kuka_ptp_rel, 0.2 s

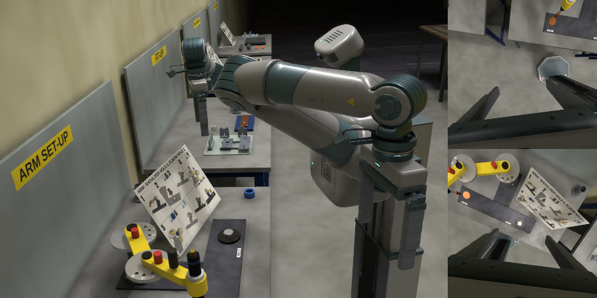R joints 105 47 -66 117 -63 115 -101, 460 -247 480, 0 0 -100, 0 -100 0, 128. L joints 125 -4 66 123 47 90 53, 236 526 510, 0 0 -100, 0 -100 0, 128. Torso joints 825. Base. Camera 605 1090 985, -14 -90 -41, -98 19 -7

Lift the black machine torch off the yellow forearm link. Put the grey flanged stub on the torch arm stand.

R: PTP_REL {A1 0.71, A2 1.89, A3 -2.75, A4 -0.47, A5 -1.22, A6 -1.33, A7 -2.68}
R: GRIP(88.0)
L: PTP_REL {A1 0.55, A2 -0.85, A3 -1.33, A4 0.67, A5 -2.60, A6 0.21, A7 -0.57}
L: GRIP(88.0)
